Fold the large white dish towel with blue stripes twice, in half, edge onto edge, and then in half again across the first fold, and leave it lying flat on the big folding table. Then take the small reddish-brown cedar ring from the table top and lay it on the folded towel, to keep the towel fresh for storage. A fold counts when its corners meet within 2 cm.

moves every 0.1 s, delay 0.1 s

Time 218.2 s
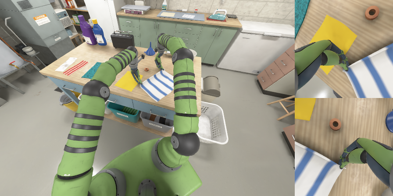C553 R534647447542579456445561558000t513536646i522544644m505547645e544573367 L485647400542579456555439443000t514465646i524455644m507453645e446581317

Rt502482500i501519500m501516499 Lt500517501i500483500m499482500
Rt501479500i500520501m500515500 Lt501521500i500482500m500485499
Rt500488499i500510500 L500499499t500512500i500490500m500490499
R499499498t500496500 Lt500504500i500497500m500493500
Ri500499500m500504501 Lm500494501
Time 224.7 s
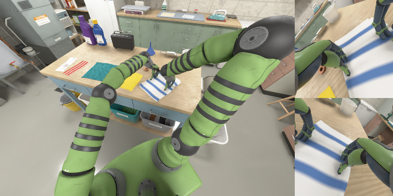C553 R540650390491600500572506569029t515518647i523562644m506562643e566529311 L511650420491600501428494431029t515481647i523438644m506437644e451588320

R498502497499500501500t500505500i500494500m500496501 L497502497497500501500t500495500i500505500m500506500
R498502496t500505500i500495500m500496500 L497502497497500501500t500495500i500505500m500506500
R498502496499500501500t500505500i500495500m500496500 L497502497497500500500t500495500i500505500m500505500
R497502496499500501500t500505500i500495500m500496501 L497502497497500500500t500495500i500504501m500506500
R497502497499500501500t500505500i500495500m500496501 L497502497497500501500t500495500i500504501m500505500
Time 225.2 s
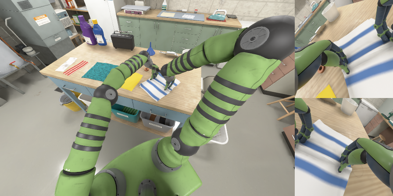C553 R539650389490599499572508569016t515524646i523554644m506555643e566529311 L510650419491600497428492431014t515475647i523446644m506446644e452590320

R498502497499500501500t500505500i500495500m500496501 L497502497497500501500t500495500i500505500m500505500
R498502496t501505500i500495500m500496500 L498502496t500495500i500505500m500505500
R498502496499500501500t501505500i500495500m500496500 L497502496498500501500i500505500m500505500
R497502496t500505500i500495500m500496501 L497502496497500501500t500496500i500505500m500506500
R498502497499500501500t500505500i500495500m500496501 L497502497t501500500i500501500m500506499
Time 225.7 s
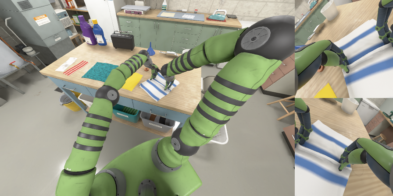C553 R538650388488599498572510569005t515528646i523547644m506548643e566529311 L509650418490599493428488431005t515472646i523452644m506453644e454592321

R498502497t500505500i500494500m500495501 L498502498498500500500m500506499
R499501497m500495500 L498501498t501494500i499505498m500502498
R499498497499499500500t500501500i500497499m500498500 L498498497499499500500t501483499i498510496m500504497
R500494497499498500500t501511500i498494497m500497498 L498493496499497499500t501473498i496515493m499506496
R503485497500495500500t502522498i496489493m499494496 L497484493499494497500t502471497i496516492m499507496
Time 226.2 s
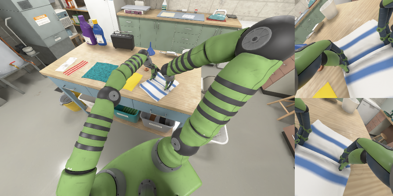C553 R538650388488599496571511569000t515528646i524543644m506544644e567529310 L509650417491599491429487431000t515470646i523456643m506456643e454593320

R505475497501492500500t502530496i495485491m499492495 L495476490499492496500t502473497i496515493m499508496
R508468496501488499500 L494467484499488496500
R511464495500485499500i494485492 L494464479499485497500t502474496
R513464495500482500500t502528496i492487493m500490495 L495464474499482498500
R514465494500480500500 L495466470500480499500m500509496
